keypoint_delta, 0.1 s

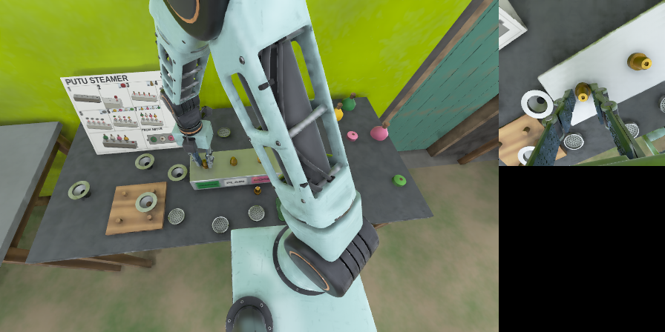R -159 612 370, 0 100 0, 99 0 -15, 31. Base. Head -4 60. Camera 1530, 0 87 50, 100 0 0

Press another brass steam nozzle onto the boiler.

R501500500496500501504500499 B500500500
